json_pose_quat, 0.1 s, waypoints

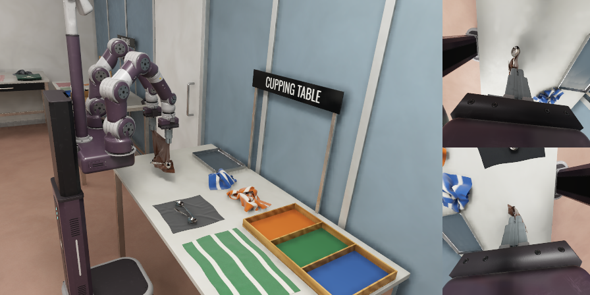R 348 -52 278, 1 0 -100, -100 1 -1, 2. L 350 172 279, 1 0 -100, 100 0 1, 2. Base. Camera -324 -1560 885, 52 78 -36, 84 -53 6
{"right": {"position": [0.348, -0.052, 0.278], "rotation": [0.004, -0.704, 0.710, -0.002], "gripper": 0.002}, "left": {"position": [0.350, 0.172, 0.279], "rotation": [0.002, 0.709, 0.706, 0.003], "gripper": 0.002}, "base": [0.000, 0.000, 0.000]}

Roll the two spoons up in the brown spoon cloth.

{"right": {"position": [0.332, -0.054, 0.278], "rotation": [0.004, -0.705, 0.710, -0.005], "gripper": 0.000}, "left": {"position": [0.334, 0.170, 0.280], "rotation": [0.001, 0.709, 0.705, 0.005], "gripper": 0.000}, "base": [-0.001, 0.000, 0.000]}
